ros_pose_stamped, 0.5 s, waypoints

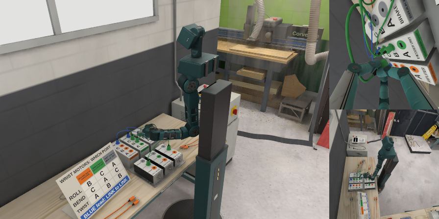R 400 114 208, 78 -5 -62, -24 89 -38, 15, tips 0 -18 153, -9 -5 138, -17 10 153. Base. Camera -713 1184 1252, 56 -67 -48, -78 -63 -2
pose: {position: {x: 0.4000, y: 0.1139, z: 0.2083}, orientation: {x: -0.195, y: 0.878, z: -0.124, w: 0.419}}
gripper: {position: 0.0152}
thumb: {thumb_x: 0.0000, thumb_y: -0.0183, thumb_z: 0.1528}
index: {index_x: -0.0086, index_y: -0.0050, index_z: 0.1382}
middle: {middle_x: -0.0168, middle_y: 0.0097, middle_z: 0.1530}
base: {forward: 0.0000, left: 0.0000, turn_left: 0.000}

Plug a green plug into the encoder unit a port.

pose: {position: {x: 0.3985, y: 0.1092, z: 0.1736}, orientation: {x: -0.201, y: 0.896, z: -0.115, w: 0.378}}
gripper: {position: 0.0000}
thumb: {thumb_x: 0.0000, thumb_y: 0.0062, thumb_z: 0.1391}
index: {index_x: -0.0084, index_y: -0.0045, index_z: 0.1374}
middle: {middle_x: 0.0141, middle_y: -0.0082, middle_z: 0.1320}
base: {forward: -0.0001, left: 0.0000, turn_left: 0.000}
